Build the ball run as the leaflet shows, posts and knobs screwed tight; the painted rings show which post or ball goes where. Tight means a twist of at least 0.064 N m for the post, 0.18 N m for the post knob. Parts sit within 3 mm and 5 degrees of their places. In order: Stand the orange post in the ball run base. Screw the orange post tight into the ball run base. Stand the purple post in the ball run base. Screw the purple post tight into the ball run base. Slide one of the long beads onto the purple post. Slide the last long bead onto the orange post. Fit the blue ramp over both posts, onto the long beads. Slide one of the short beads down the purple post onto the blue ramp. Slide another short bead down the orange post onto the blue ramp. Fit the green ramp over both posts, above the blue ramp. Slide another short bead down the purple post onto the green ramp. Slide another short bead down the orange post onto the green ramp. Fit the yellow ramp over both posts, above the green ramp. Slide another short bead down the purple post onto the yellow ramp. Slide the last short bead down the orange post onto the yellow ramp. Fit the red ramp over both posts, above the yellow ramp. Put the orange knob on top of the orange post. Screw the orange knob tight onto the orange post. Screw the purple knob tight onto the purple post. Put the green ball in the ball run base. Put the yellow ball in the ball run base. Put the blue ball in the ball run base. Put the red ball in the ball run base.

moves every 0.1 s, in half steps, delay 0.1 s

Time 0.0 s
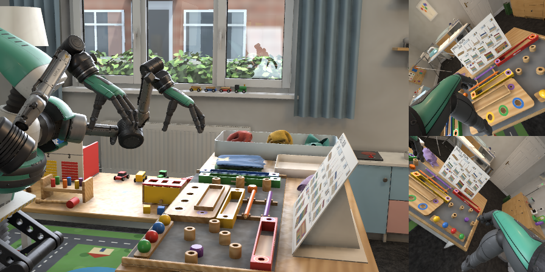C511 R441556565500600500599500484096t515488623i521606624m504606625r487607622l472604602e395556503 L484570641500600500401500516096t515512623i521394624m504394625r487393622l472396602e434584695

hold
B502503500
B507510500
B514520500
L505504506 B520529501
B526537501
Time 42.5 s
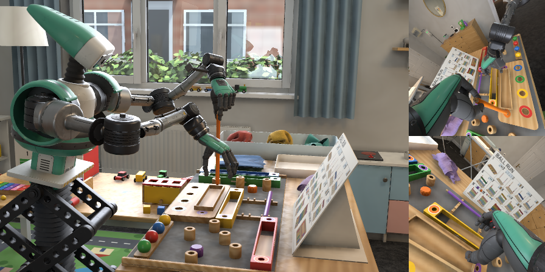C511 R514606636500600499599500484064t515507624i521586625m504586625r487587622l472589609e449561567 L515566682499600498464502593003t516467624i516444626m507454563r490457556l478459551e460564757

L502506501
L502506501
L503506502
L503506502
L503506502
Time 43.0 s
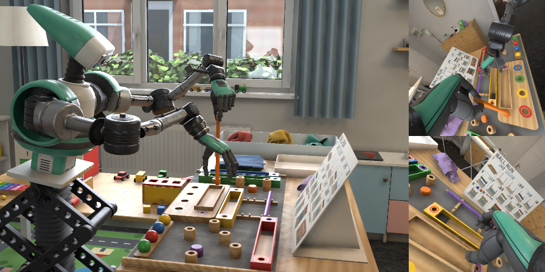C511 R514606636500600499599500484064t515507624i521586625m504586625r487587622l472589609e449561567 L515567682499600498464502593003t516467624i516444626m507454563r490457556l478459551e460564757

L502506501
L502506501
L503508502
hold
L503508502
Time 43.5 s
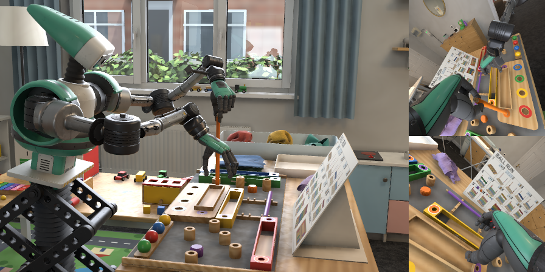C511 R514606636500600499599500484064t515507624i521586625m504586625r487587622l472589609e449561567 L515568682499600498464502593003t516467624i516444626m507454563r490457556l478459551e459564758

hold
L503506502
L503506502
L502508501
hold
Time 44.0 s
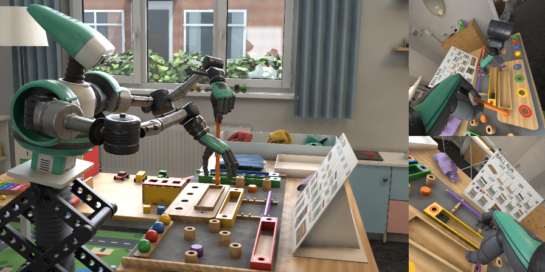C511 R514606636500600499599500484064t515507624i521586625m504586625r487587622l472589609e449561567 L515569682499600498464502593003t516467624i516444626m507454563r490457556l478459551e459565758

L503506502
hold
L503504502
hold
Lt500486496
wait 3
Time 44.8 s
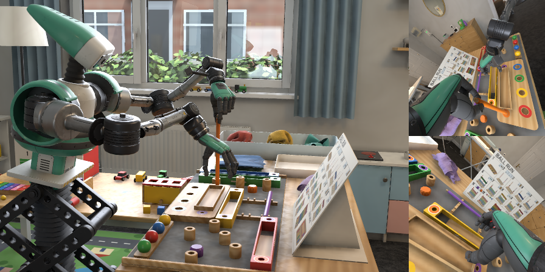C511 R514606636500600499599500484064t515507624i521586625m504586625r487587622l472589609e449561567 L515569682500600498464502593003t515467624i516444626m507454563r490457556l478459551e459565758

hold
L506504502
L508504503
hold
hold
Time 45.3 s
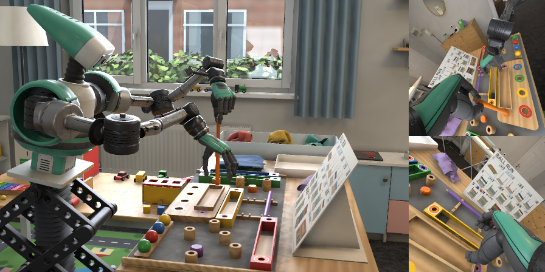C511 R514606636500600499599500484064t515507624i521586625m504586625r487587622l472589609e449561567 L515569682499600498464502593003t515467624i516444626m507454563r490457556l478459551e459565758

hold
Lt501494498i501506498m500500501r500500501l500500501
Lt500504500i500496500m500500502r500501502l500501502
Lt500505500i500495500m500500503r500501502
Lr500501502l501501502
Lt501502500m500501502r500500502
Lm500501502l501500502
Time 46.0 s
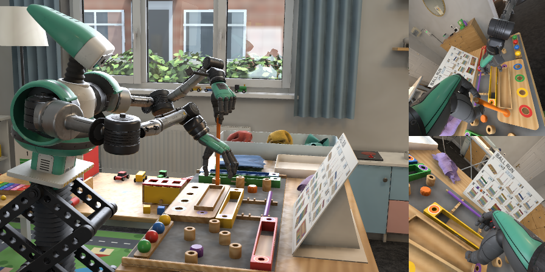C511 R514606636500600499599500484064t515507624i521586625m504586625r487587622l472589609e449561567 L515569682499600498464502593010t515471624i516440626m507454566r490458558l478460553e459565758

Lt501499500i500501500r500500501
Lt500494499i500506499r500500501
Lt501487498i501513498m500500501l500500501
Lt501484497i502516496r500500501
Lt498488497i502512496
